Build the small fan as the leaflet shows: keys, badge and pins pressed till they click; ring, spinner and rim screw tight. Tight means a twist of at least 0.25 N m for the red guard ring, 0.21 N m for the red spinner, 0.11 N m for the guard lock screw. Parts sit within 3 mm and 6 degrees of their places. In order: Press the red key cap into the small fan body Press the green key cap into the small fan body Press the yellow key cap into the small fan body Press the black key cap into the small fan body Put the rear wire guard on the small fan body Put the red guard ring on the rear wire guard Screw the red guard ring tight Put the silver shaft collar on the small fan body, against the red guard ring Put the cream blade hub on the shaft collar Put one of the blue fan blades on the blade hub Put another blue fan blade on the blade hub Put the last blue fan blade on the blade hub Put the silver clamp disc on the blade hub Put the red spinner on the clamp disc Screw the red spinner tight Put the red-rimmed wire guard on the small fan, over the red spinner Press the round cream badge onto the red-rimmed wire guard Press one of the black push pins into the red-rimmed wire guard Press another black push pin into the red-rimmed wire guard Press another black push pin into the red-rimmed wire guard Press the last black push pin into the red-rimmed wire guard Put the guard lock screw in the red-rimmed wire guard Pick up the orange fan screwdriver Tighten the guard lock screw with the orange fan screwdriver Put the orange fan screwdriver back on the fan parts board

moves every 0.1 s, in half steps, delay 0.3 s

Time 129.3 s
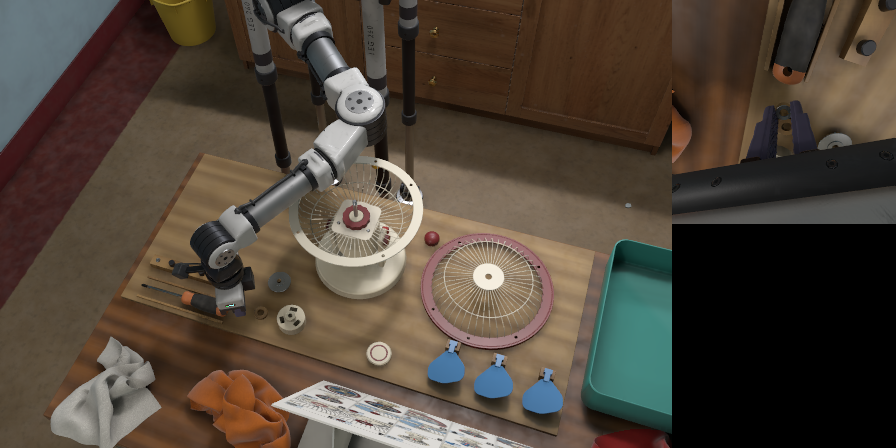C556 R427802414500600499485501599016e492742477

R537384520e528442523
R547388524e532444529
R560398528e541452539
R580420538e554462550
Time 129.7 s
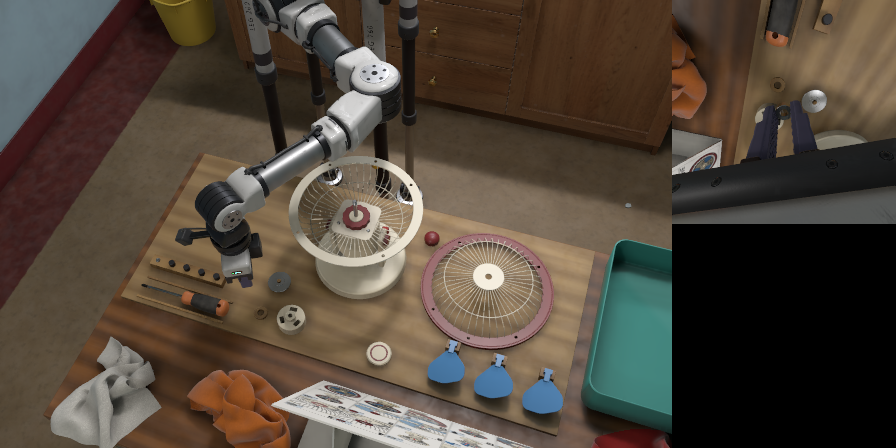C556 R434781418500600499485501599016e499729481

R596444546e566476563
R607466552e572488571
R608478553e569488579
R610482553e563470589
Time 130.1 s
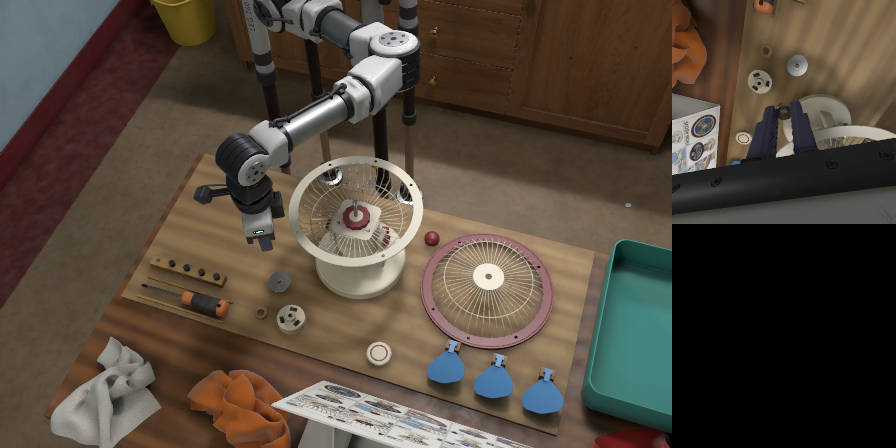C556 R451763426500600499485501599016e511721492

R608482553e555474588
R596486546e544488576
R576498537e534502559
R547512524
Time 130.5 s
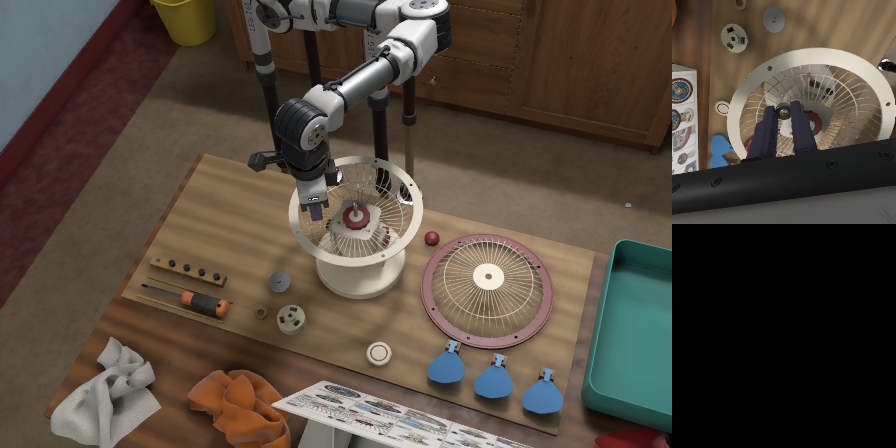C556 R474758437500600499485501599016e525717510

R522522510
R506518502
hold
hold
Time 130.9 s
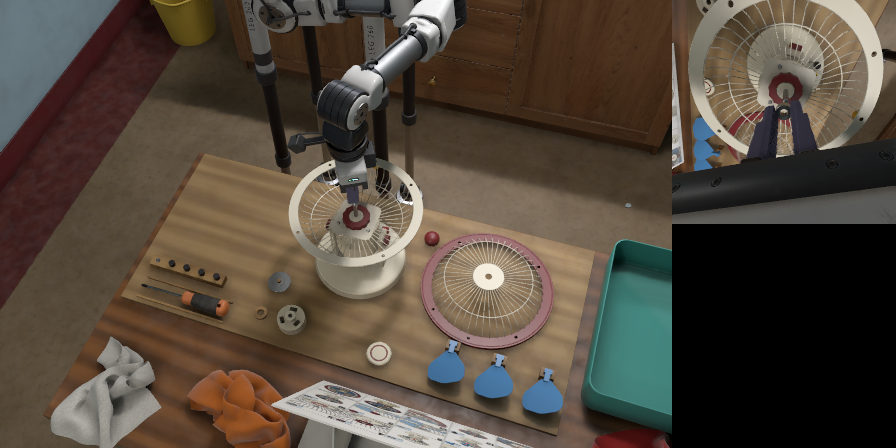C556 R485760442500600499485501599016e530719519

hold
R500502500500500500508
R500508500
R500510500
R500508500
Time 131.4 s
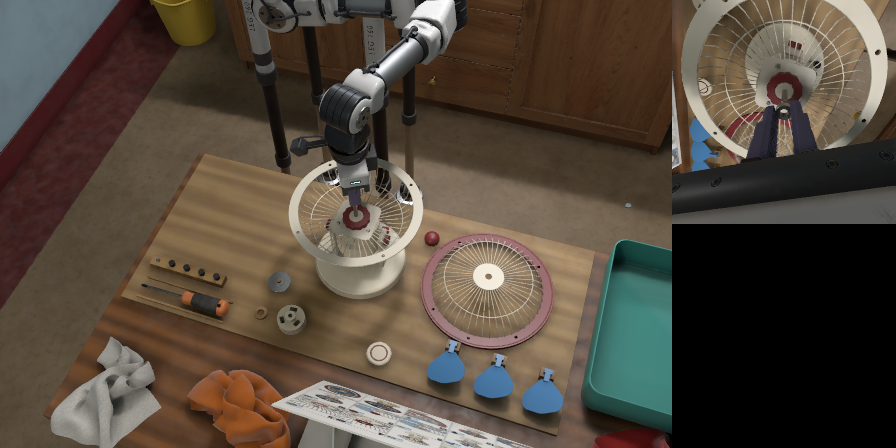C556 R485761442500600500485500599016e530719519

R500506500
R498504499
R498504499
R497504501500500500508
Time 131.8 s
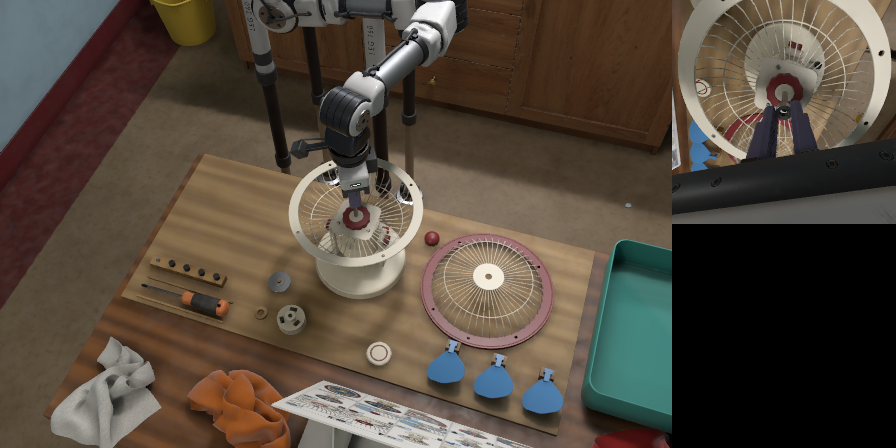C556 R485763442500600500485500599016e530720519

hold
R499504502
R501504503
R504504501
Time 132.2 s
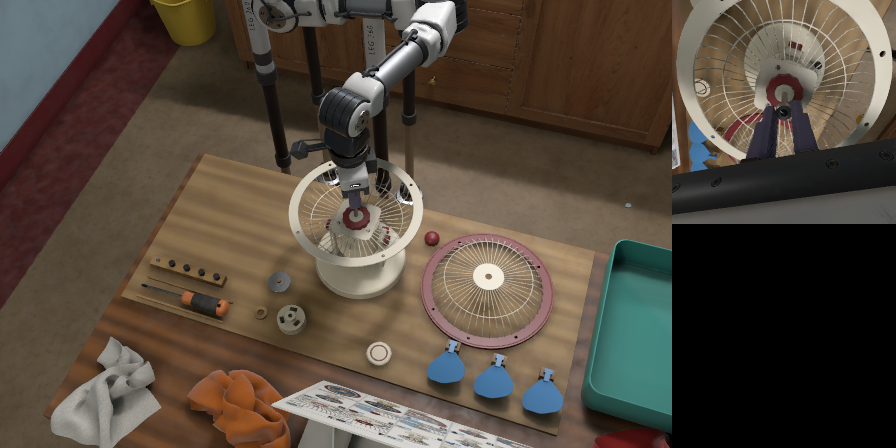C556 R485763442500600499485501599016e530720519

hold
R503502499
R501504498
R499506497
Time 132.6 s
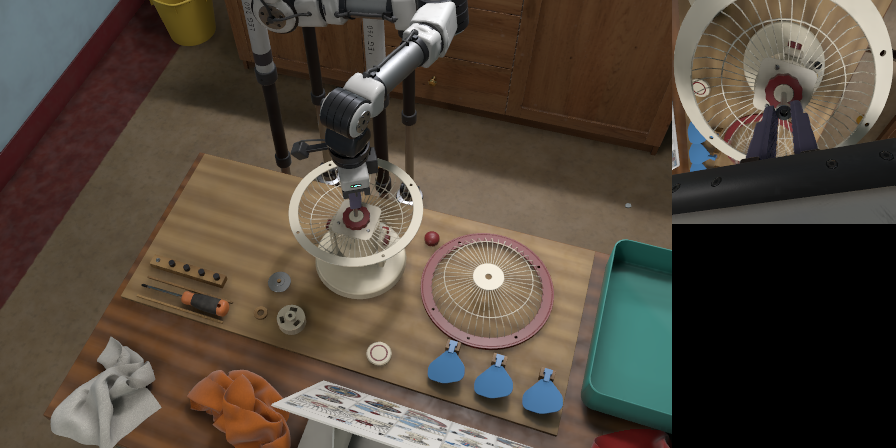C556 R485764442500600500485500599016e531721519

R497506497
R496504499
R496504499
R496504500
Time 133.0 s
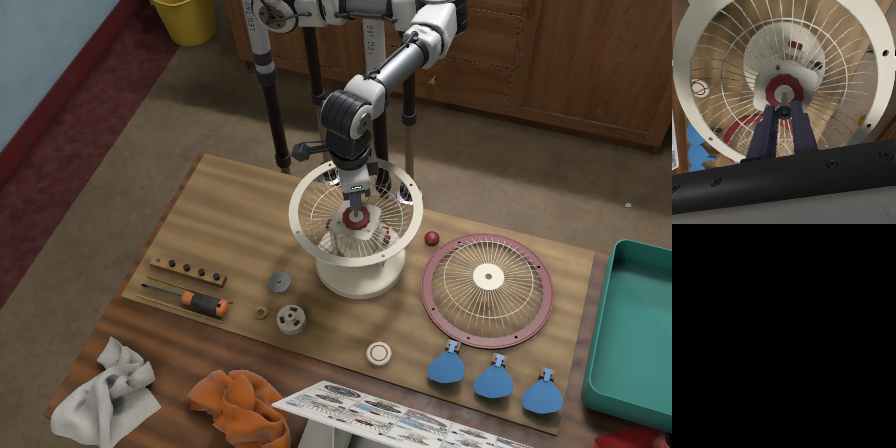C556 R485765442500600500485500599016e531721519

R497504501
R499504502
hold
R502502501
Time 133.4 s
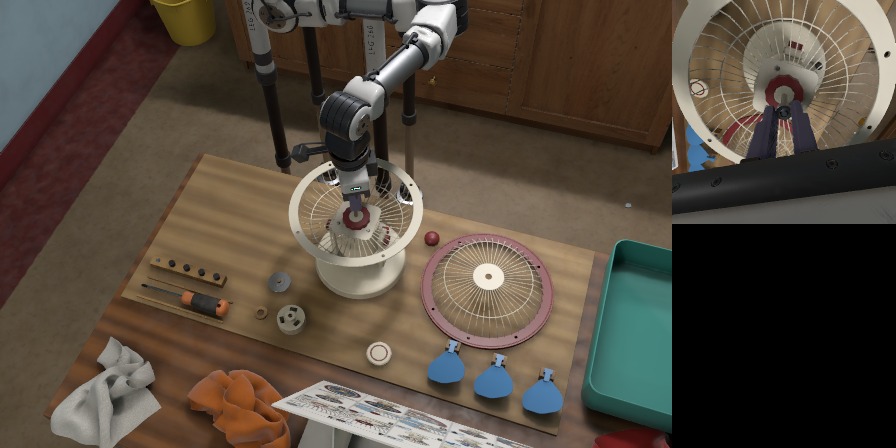C556 R485765442500600500485500599016e531721519

R503502499
R503504499
R501504498
R499504497
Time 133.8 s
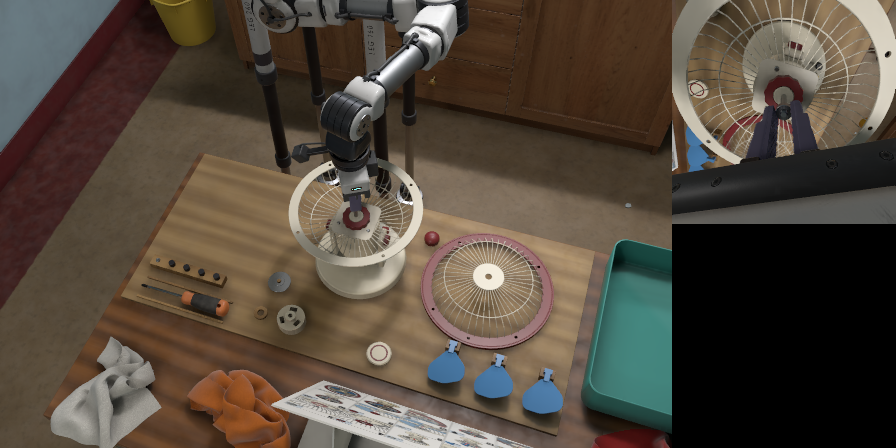C556 R485766442500600500485500599016e531722519

R497504497
R496506499
R496506499
hold
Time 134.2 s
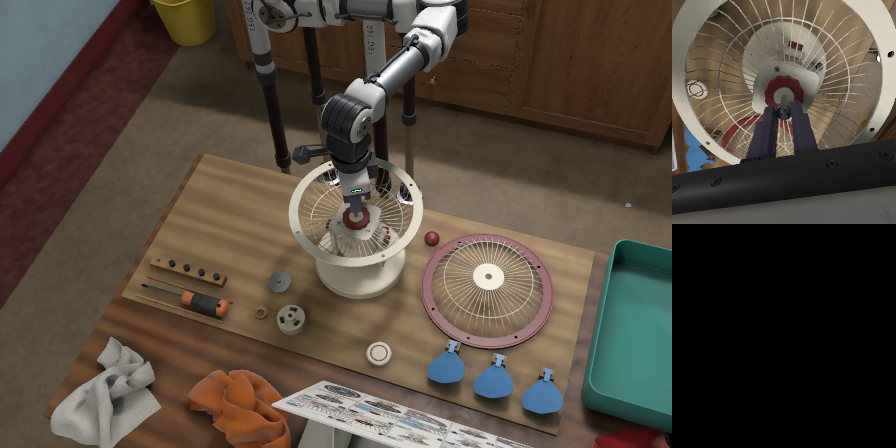C556 R485767442500600500485500599016e531722519

R497502501
R498504499
hold
hold
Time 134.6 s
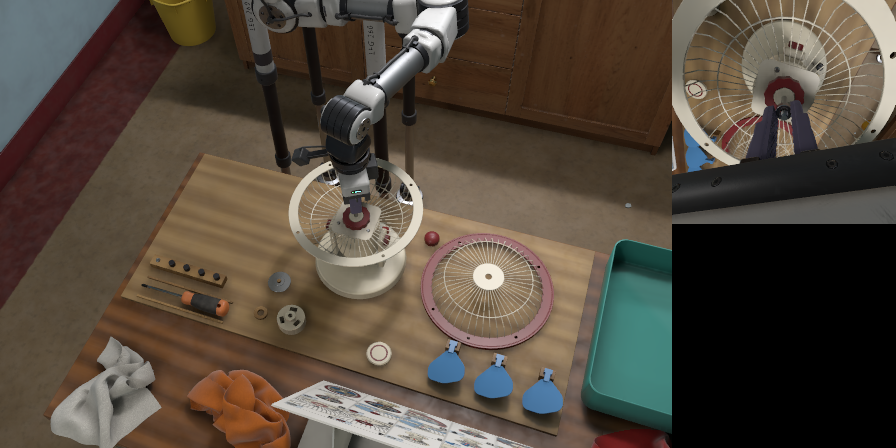C556 R485767442500600500485500599016e531723519

R498500499
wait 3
R500502500
R500506500
R500510500
R500510500
R500512500
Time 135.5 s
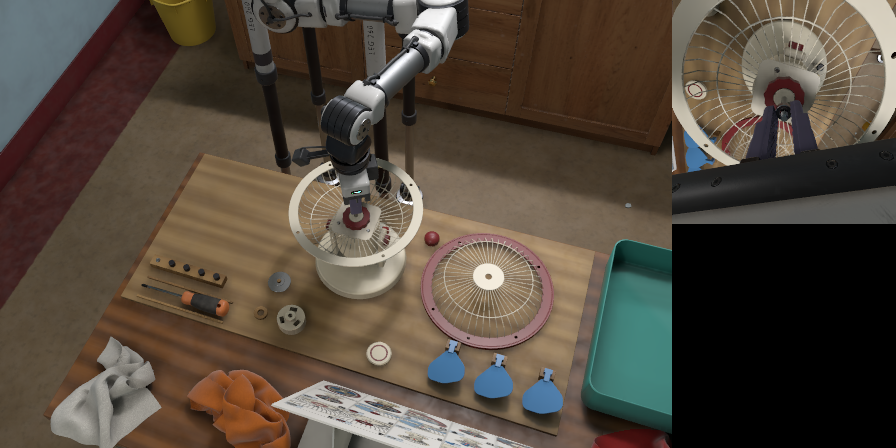C556 R485768442500600500485500599016e531723519

R500512500
R500510500
R500510500
R500512500
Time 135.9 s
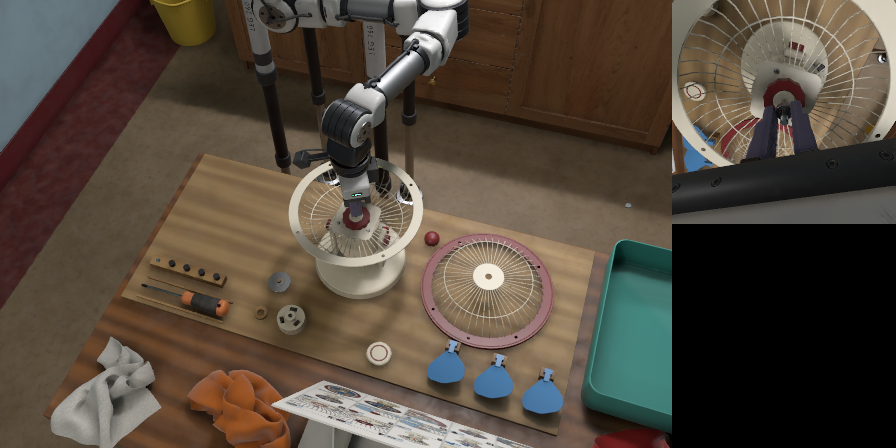C556 R485770442500600500485500599016e531725519

R500512500
R500510500
R500510500
R500510500
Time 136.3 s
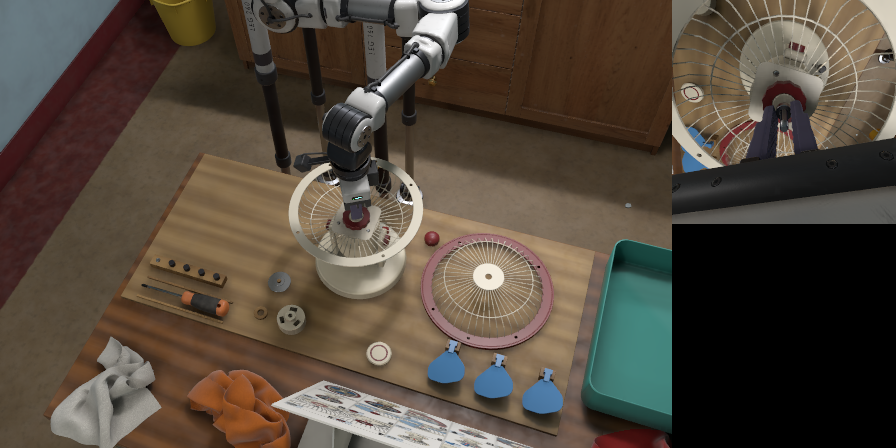C556 R485773442500600500485500599016e532726519

R500508500
hold
hold
R500504500500500500515
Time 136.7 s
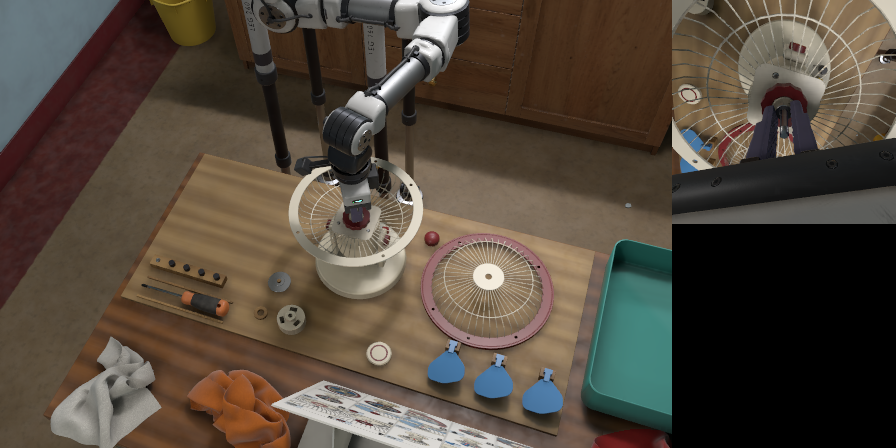C556 R485775442500600500485500599016e532727519

R500504500500500500513
hold
hold
hold
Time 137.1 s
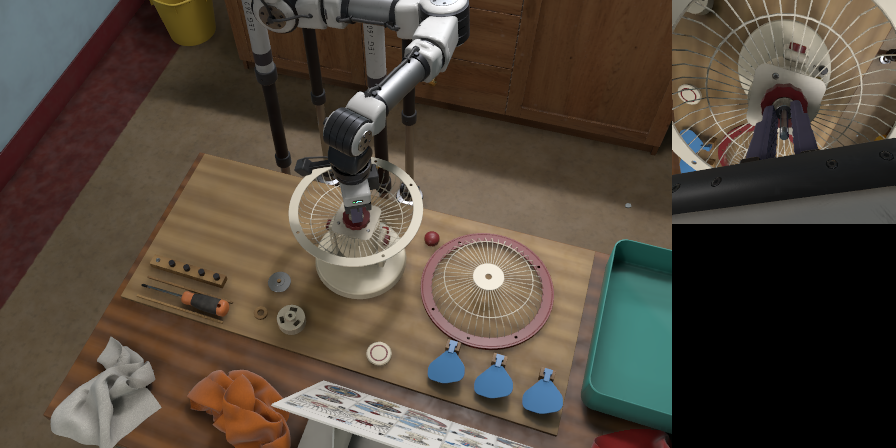C556 R485775442500600499485501599016e532727519

hold
R500492500
R500480500
R500462500e494474498
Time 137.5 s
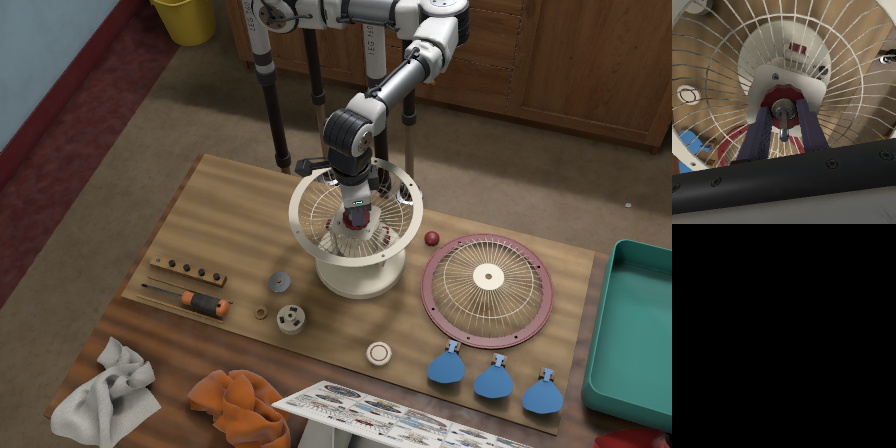C556 R485775442500600500485500599029e532728519

R500444500500502500500e492466497
R496438488500514500500e488470487
R488448470501532503500e480482467
R478462449500552504540e472494449
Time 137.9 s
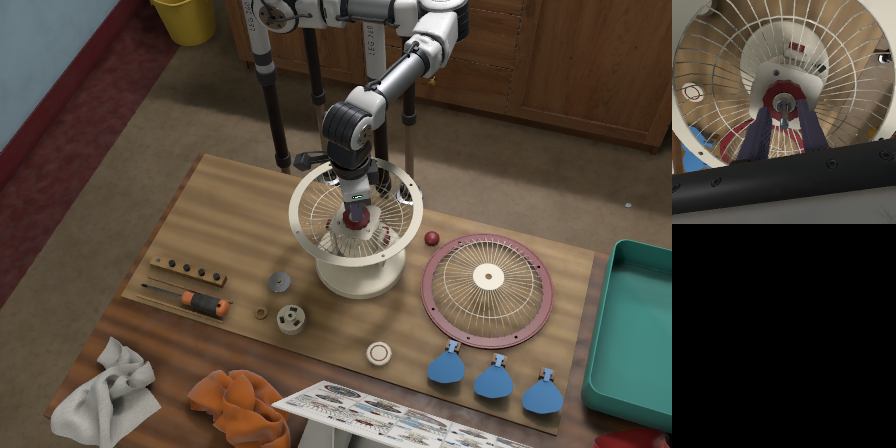C556 R485766442500600499486501599029e531723519

R472472437502568507540e461478443
R469480433502576507540e454476438
R465482434502576507540e450492433
R462488435502576507540e447508429
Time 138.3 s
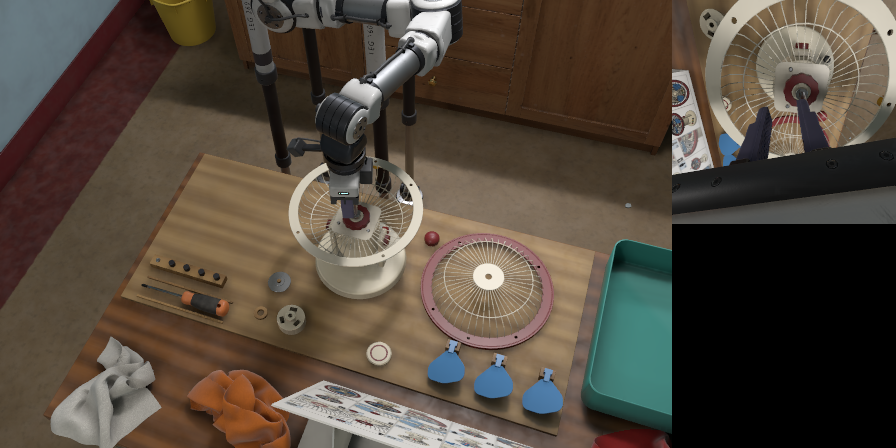C556 R481759433497600501521500598029e525719510

R457494437502578505527e439504429
R451498442505578504500e430484436
R449498443505578504500e423482438
R450498443503576503500e418492438
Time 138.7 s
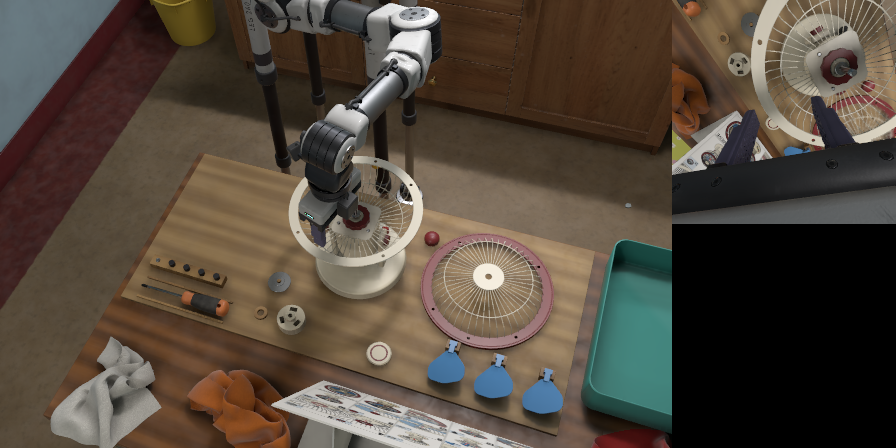C556 R473756419494600506570500571072e513719495

R450502445506576502500e409502439
R451520452506570502500
R456548464504558501500
R467580479503542499500
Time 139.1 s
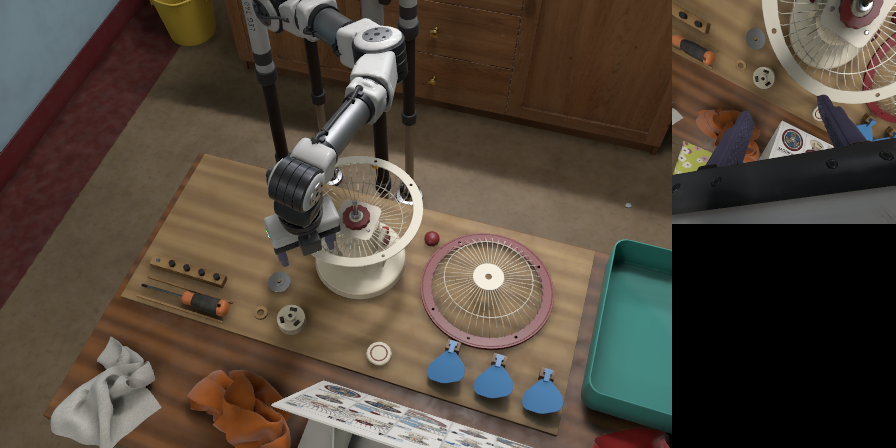C556 R462755407497599514597500522072e495717482

R476604495501524498500e500548489
R481616506e519552501
R485620512e523558502
R484614513e518558502
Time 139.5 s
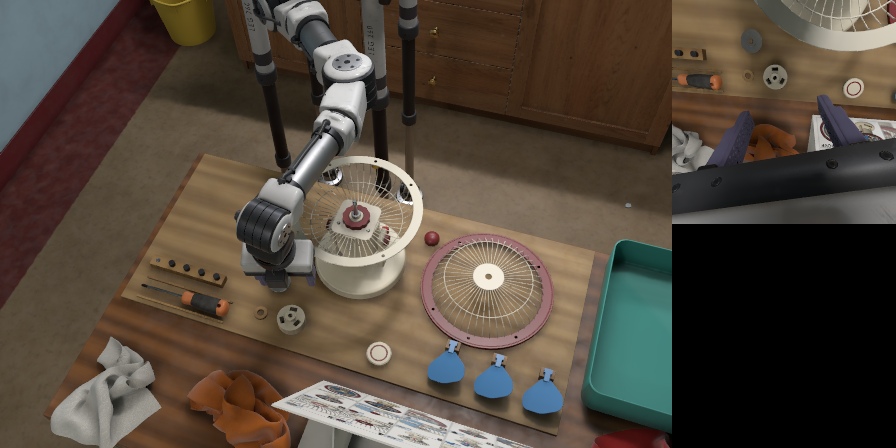C556 R454771402502599517599500490072e487725475

R487600512e515550506
R491578512e508538501
R497550509
R499526504
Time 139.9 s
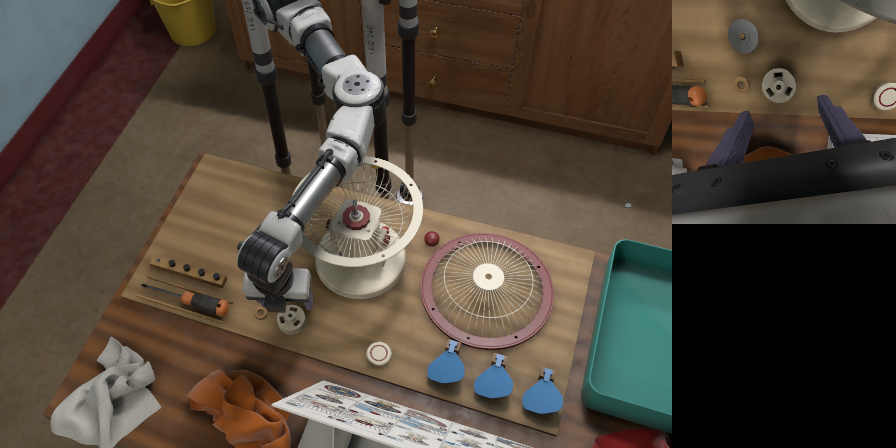C556 R451795405502599517599500490072e491736476

R499510502
hold
hold
hold
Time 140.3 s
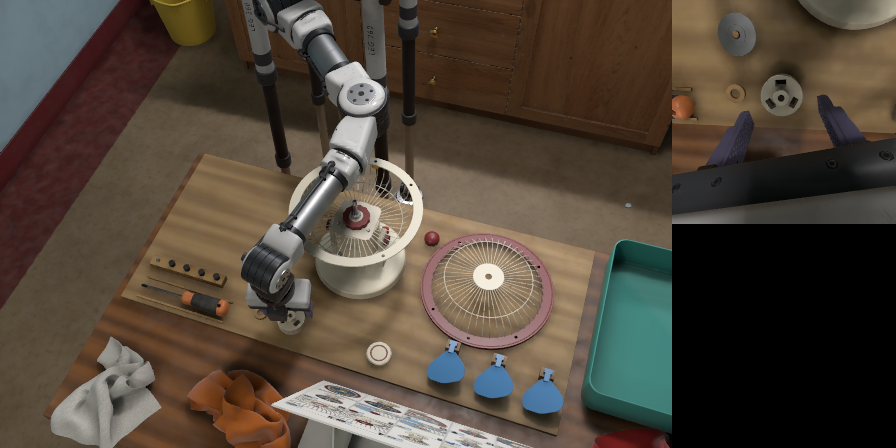C556 R451802406502599517599500490072e492740476

R501510503500502500500
R500522506
R499534508
R497538508
R497534508502500501500
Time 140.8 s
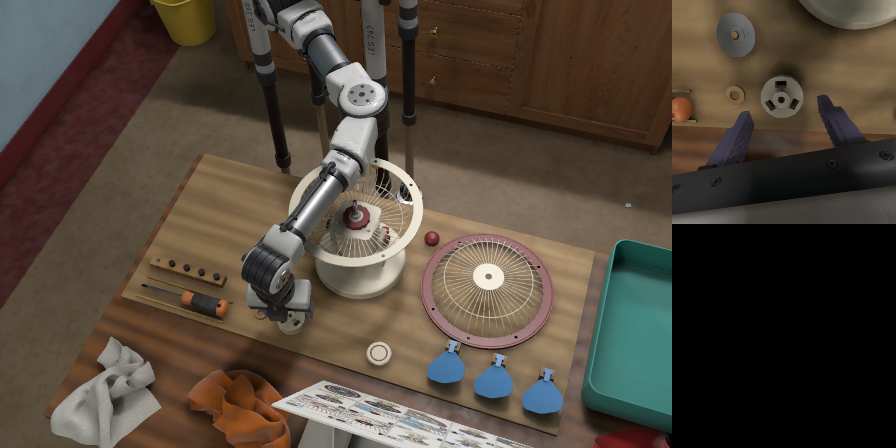C556 R451804407502599517599500489072e492742477

R500528506
R500522504
R500520504e502502501
R499512502
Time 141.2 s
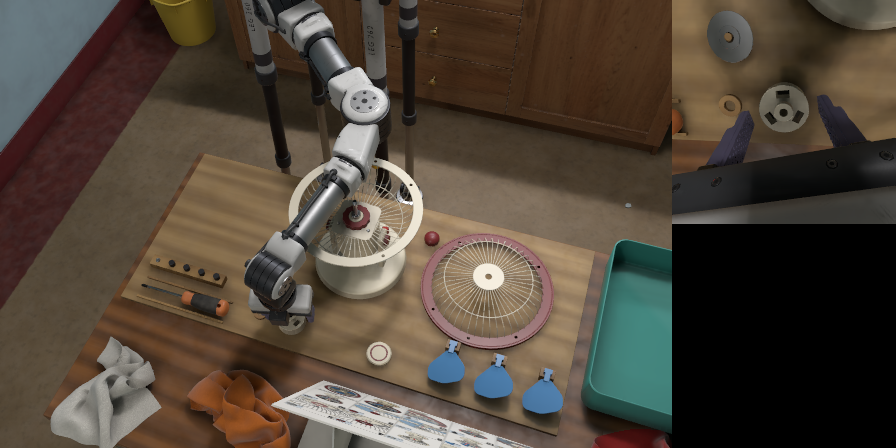C556 R450811408502598517599500489072e493746477

hold
hold
R500500500500500500460
R500500500500500500460
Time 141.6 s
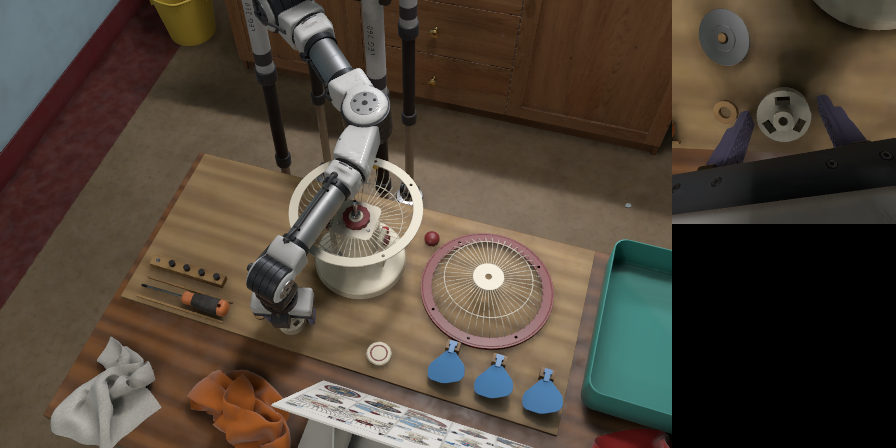C556 R451814409502598517599500489072e493746477

R500500500500500500460
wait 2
R500500500500500500460
R500500500500500500490
R500500500500500500490
R500500500500500500490
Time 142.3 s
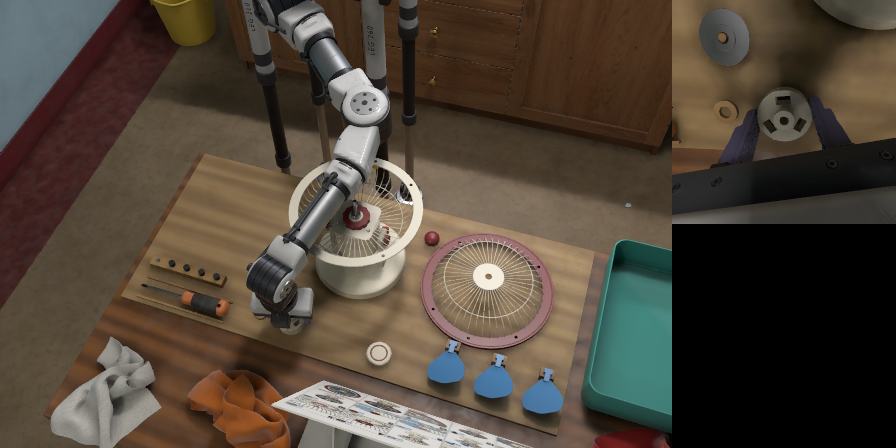C556 R450814409502598517599500489054e493746477

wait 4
R501486498
R500468496
R495444492
R490422488
R487408489500494500500e486450493
R488398491500486500500
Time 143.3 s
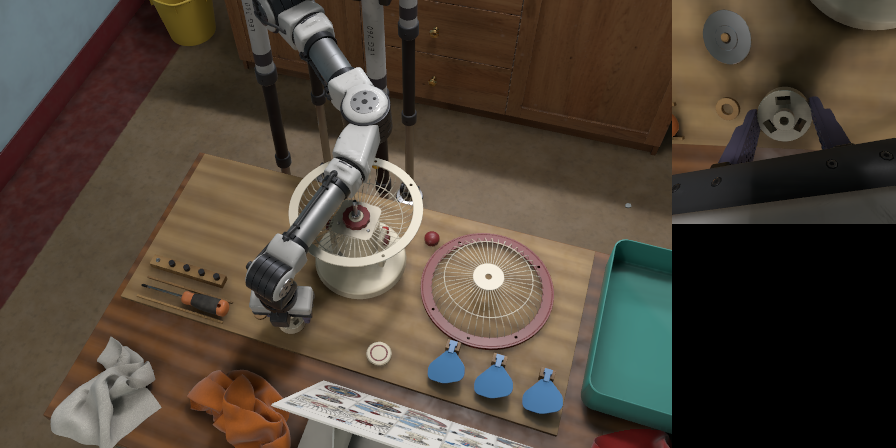C556 R450810408502598517599500489054e492743477

R491388495500474500500
R496380500500466500500e495444502
R509382512500460500500e510440512
R526392527500456500500e533446527
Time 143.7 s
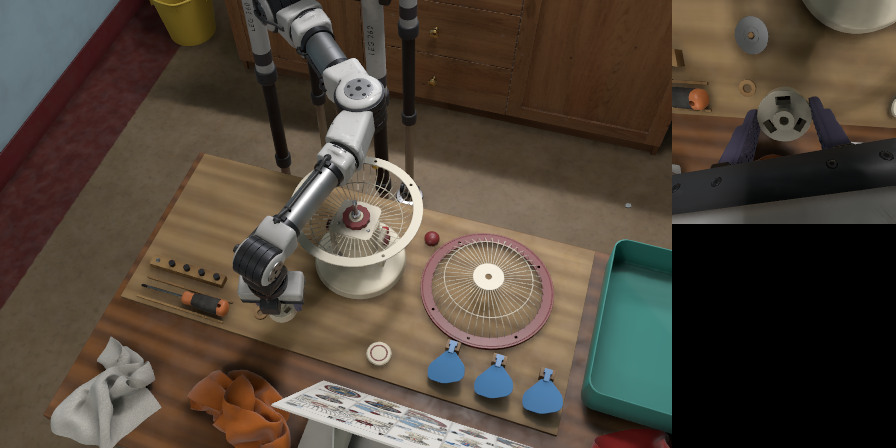C556 R448789406500599517600500496054e490733476

R552418551500454500500e567450550
R572446571502454501500e590448574
R584466584502456501500e599458590
R589476588502458501500e594472597
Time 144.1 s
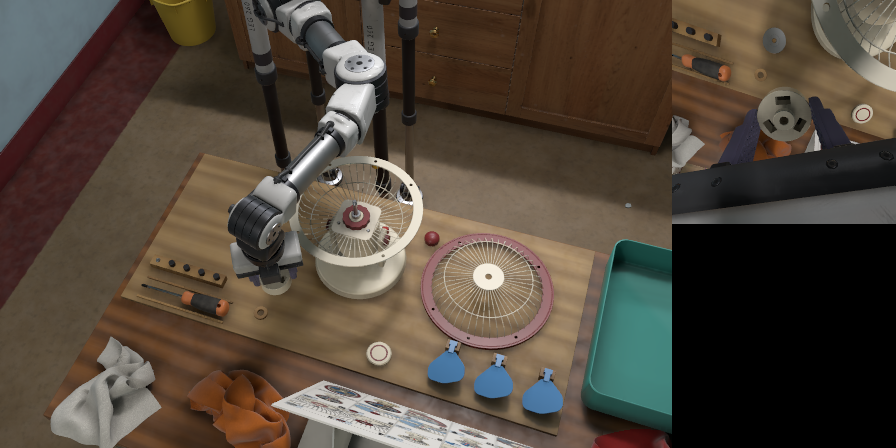C556 R451766410495599516596500526054e497721482

R589482588502460501500e587484600
R584484584502462501500e576490600
R573490574502466501500e560490592
R559500560502474501500
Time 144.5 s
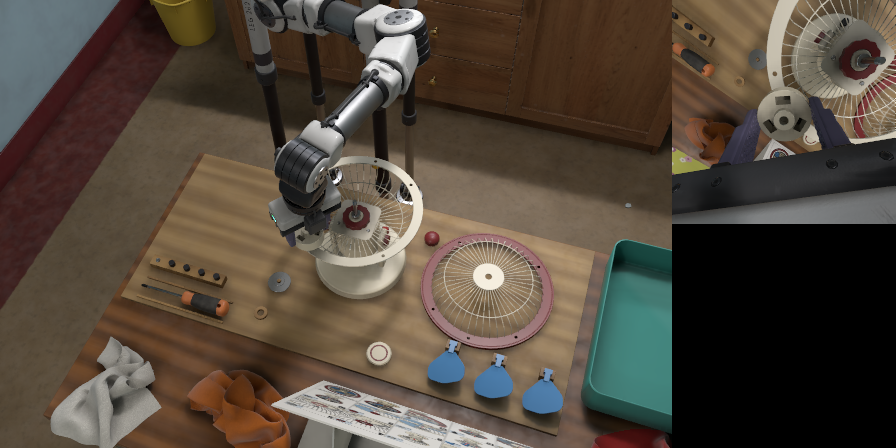C556 R471758430490599513581501559054e517714502

R536514535502484501500
R516522514
R505516504500498500500
R502506501
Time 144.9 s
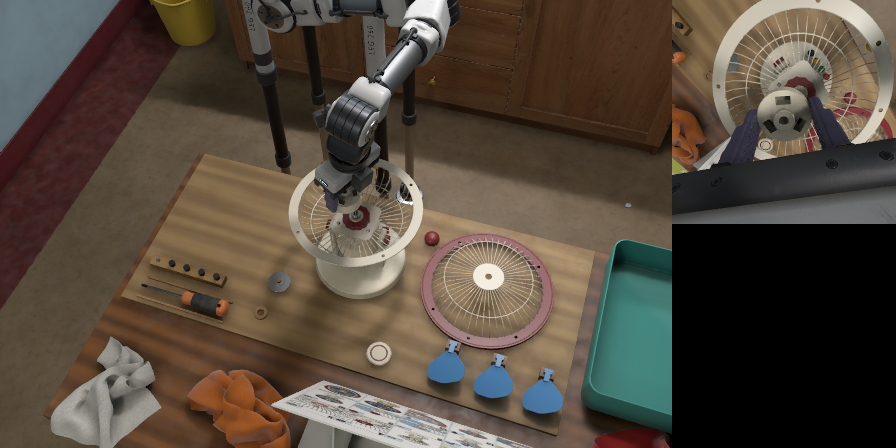C556 R483757442487599511568501573054e527713517

hold
hold
R500502500500500500508
R499506502
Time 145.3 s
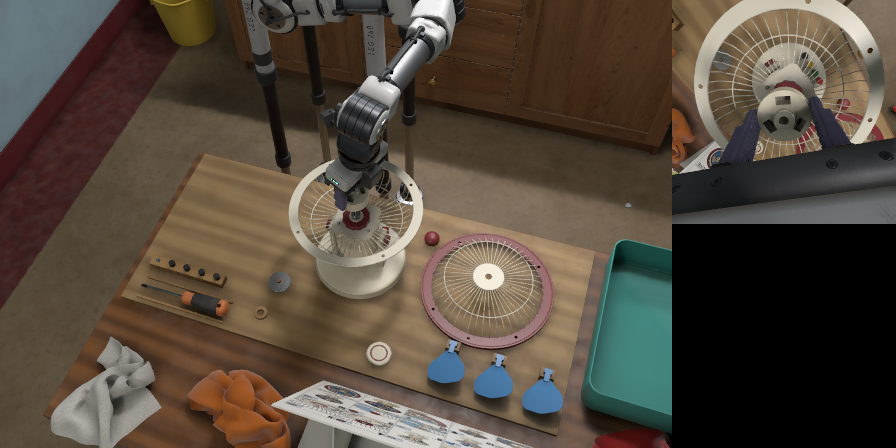C556 R485759443487599511567501574054e528715518

R501508503
R502508501
R500506500
R498504499500500500508
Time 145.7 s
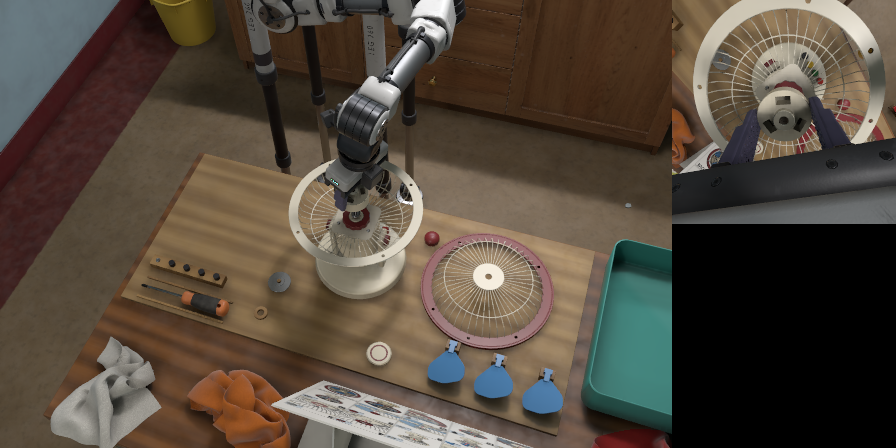C556 R485760443487599511567501574055e529715518

R497504501
R499504502
R499504502
R502504501
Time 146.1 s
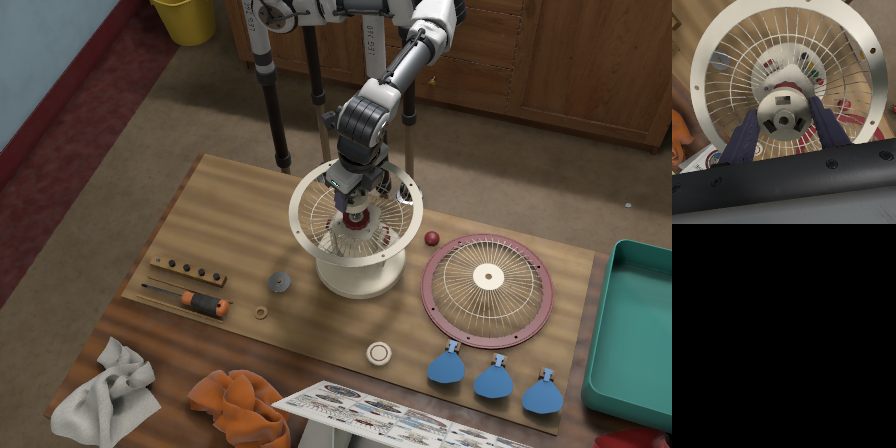C556 R485761443487599511567501574055e529716518

hold
R503502499
R501504496
R501504496
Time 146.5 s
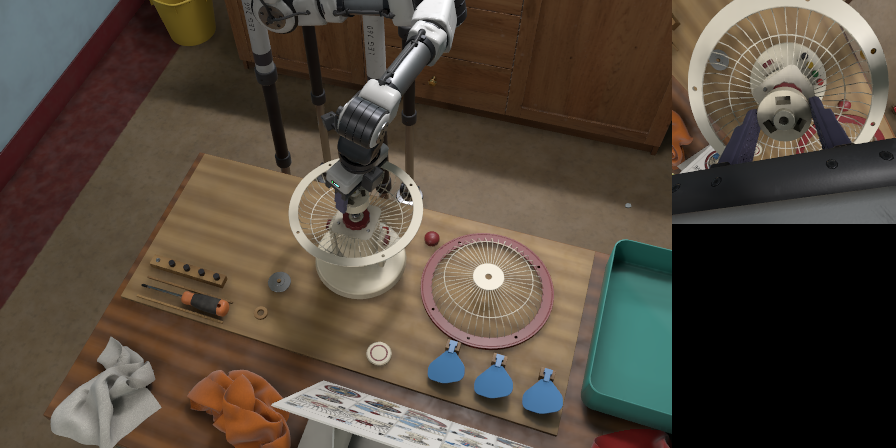C556 R485762443487599511567501574055e529716518

R499504497
R498506499
R498506499
R497504501
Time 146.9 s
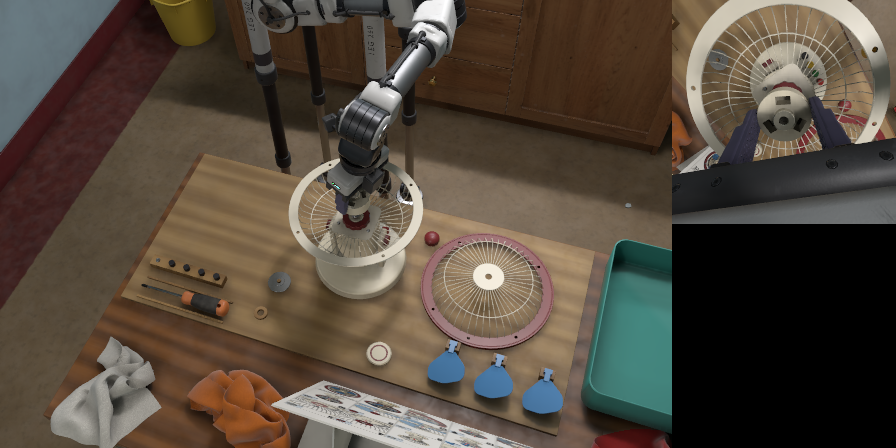C556 R485763443487599511567500574055e529717518

R497504501
R499504502
hold
R501506503
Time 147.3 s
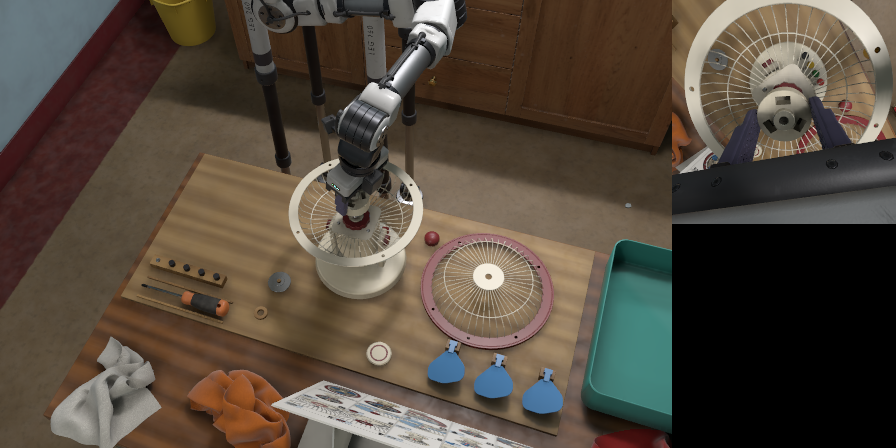C556 R485764443487599511567501574055e529717518

R502506501
R503504499
R501500496
R501502498
R501504498
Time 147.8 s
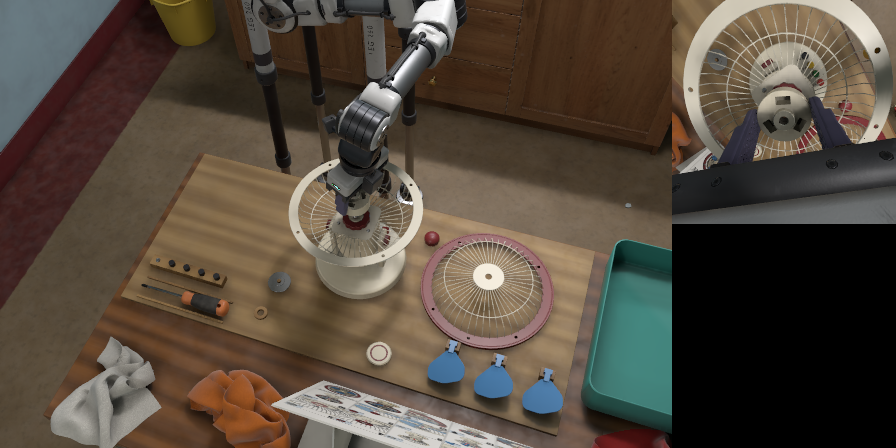C556 R485764443487599511567501574055e529718518

R499504497
R496506499
R496506500
R497504501
R499500502
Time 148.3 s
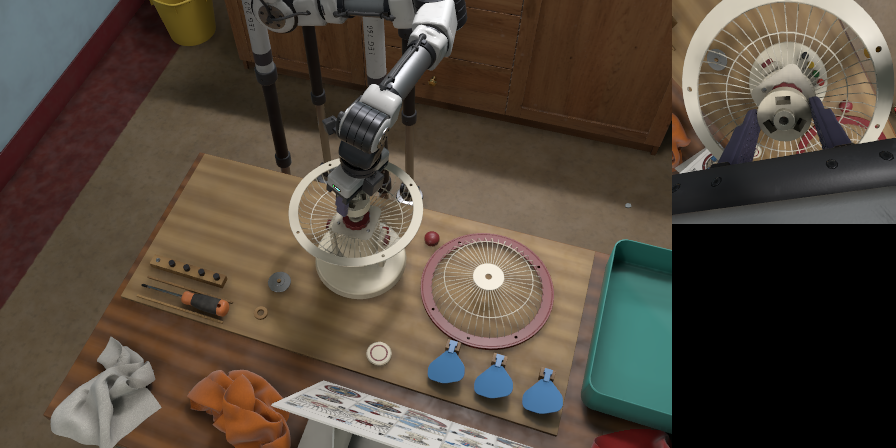C556 R485765443487599511567500574055e529718518

R499502502
R500504500
R500504500
hold
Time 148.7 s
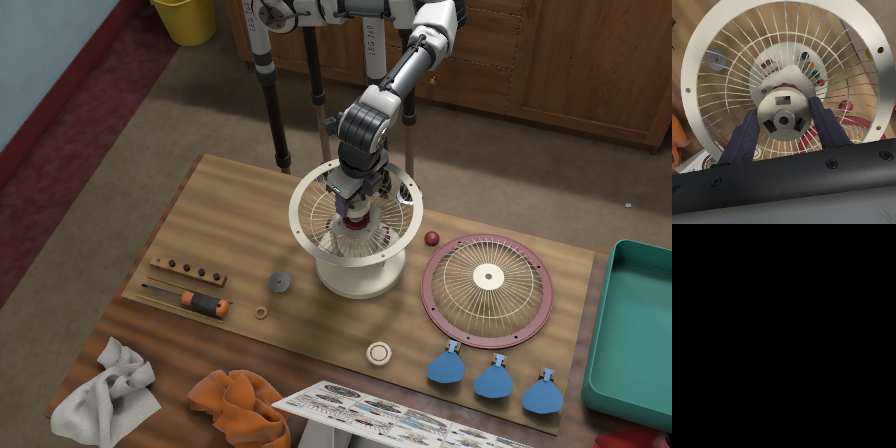C556 R485765443487599511567501574055e529718518

hold
R500502500
R500506500
R500508500
R500510500
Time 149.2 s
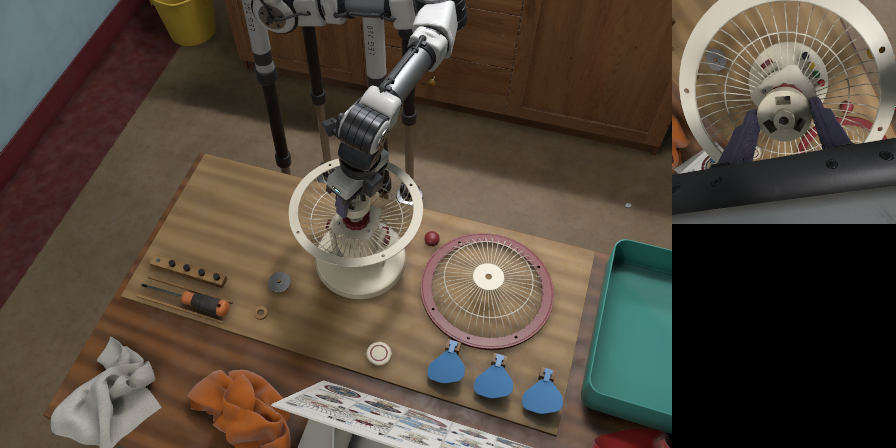C556 R485766443487599511567501574055e530719518

R500510500
R500510500
R500510500
R500510500
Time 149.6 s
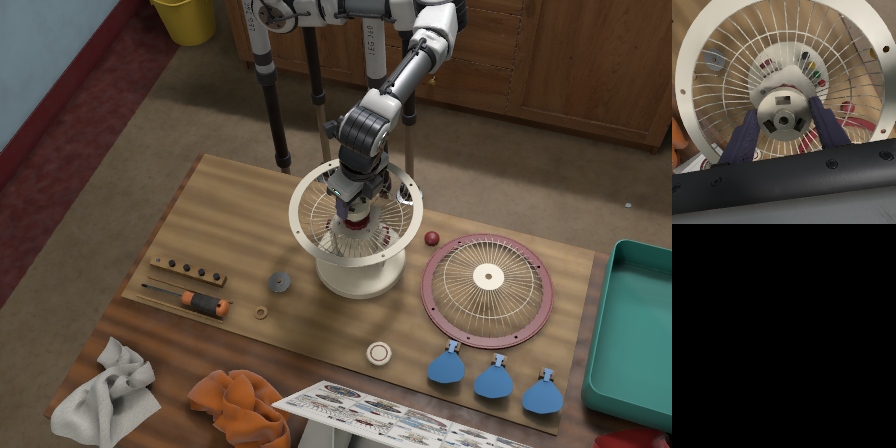C556 R485768443487599511567501574055e530720518

R500510500
R500510500
R500508500
R500506500
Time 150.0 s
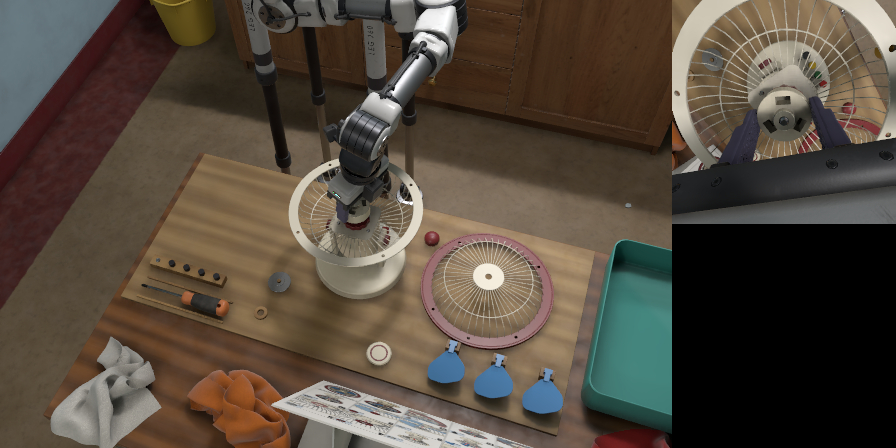C556 R485770443487599511567501574055e530721518

R500502500
hold
hold
R500502500500500500515
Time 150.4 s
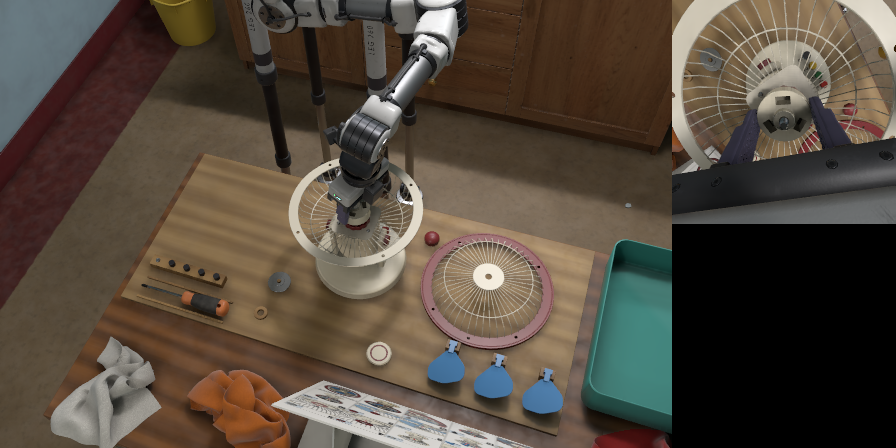C556 R485771443487599511567501574055e530722518

R500502500500500500513
hold
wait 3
R500492500
R500478500e496486499
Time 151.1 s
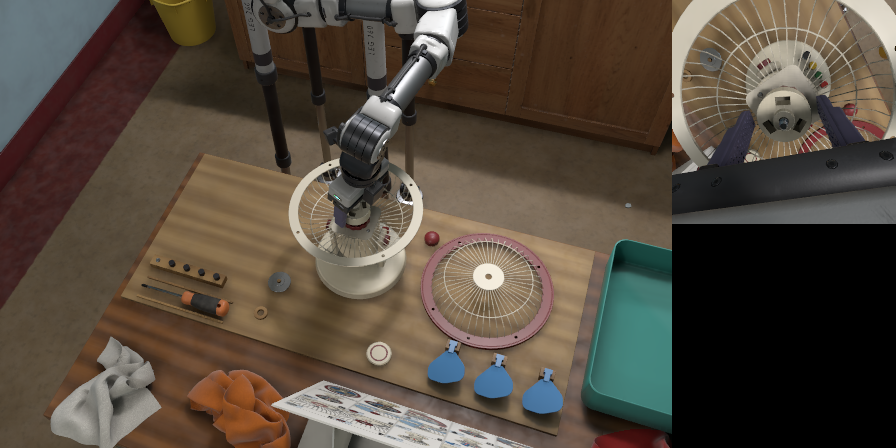C556 R485771443487599511567501574068e530722518

R500460500e494474500
R500442500e490466498
R500438500
R498450499
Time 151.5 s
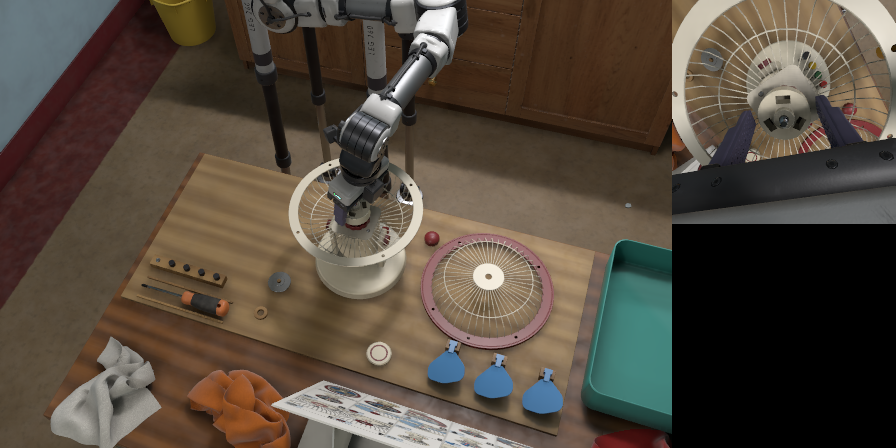C556 R485768443487599511567501574068e530719518

R500472500
R500488500
hold
hold
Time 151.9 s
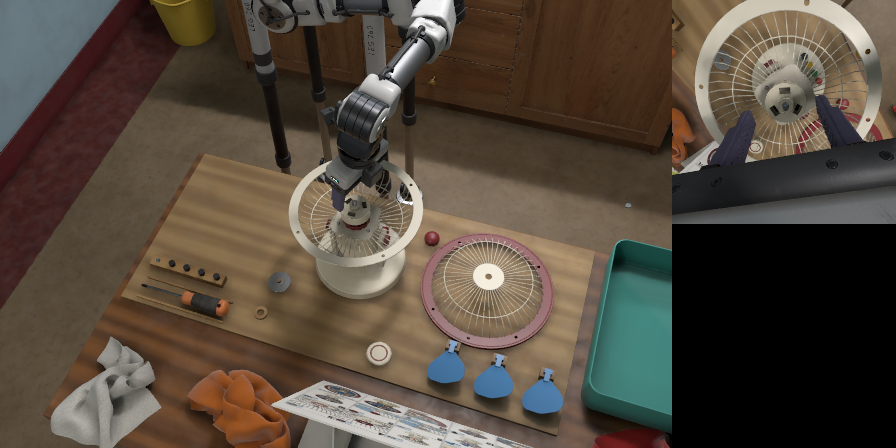C556 R484757443487599511567501574068e528715518

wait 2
B500503500
B500506500
B499510500
B499513500
